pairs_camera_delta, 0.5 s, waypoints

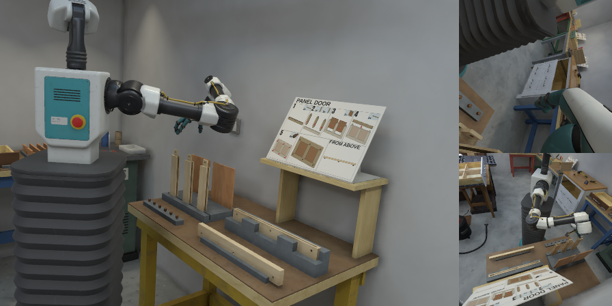R -184 -100 1741, -35 75 56, -83 4 -56, 96, tips 15 -12 123, 24 105 124, 6 106 125, -10 40 66, -21 39 60. Base. Camera 607, 8 -98 -19

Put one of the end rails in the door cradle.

position x=+0 y=+0 z=+1 rotation rx=+0.1 ry=+0.0 rz=+0.1 thumb thumb_x=+0 thumb_y=+0 thumb_z=+0 index index_x=-1 index_y=+0 index_z=+0 ring ring_x=+0 ring_y=+0 ring_z=+0 little little_x=+0 little_y=+0 little_z=+0 | base forward=+15 left=+23 turn_left=+5.8
